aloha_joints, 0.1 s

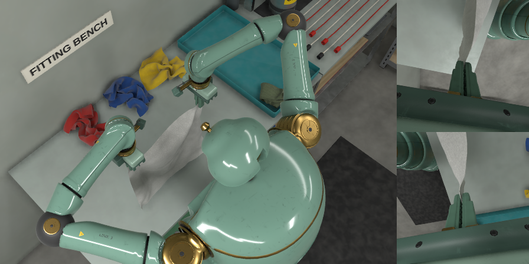R joints 128 44 -116 121 137 -91 5, 404 -151 1147, -1 0 -100, 100 1 -1, 2. L joints 105 37 -87 118 141 -118 31, 401 166 1147, 0 0 -100, -100 -1 0, 2. Torso joints 399. Base. Camera -127 427 2330, 34 -36 -87, -73 -69 1
[1.839, 0.654, -1.518, 2.062, 2.461, -2.060, 0.549, 0.02, 2.241, 0.776, -2.024, 2.109, 2.392, -1.585, 0.091, 0.02, 0.399, 0.000, 0.000, 0.000]

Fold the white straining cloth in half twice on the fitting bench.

[1.840, 0.653, -1.519, 2.062, 2.462, -2.060, 0.550, 0.00, 2.241, 0.776, -2.025, 2.110, 2.392, -1.584, 0.093, 0.00, 0.399, 0.000, 0.000, 0.000]
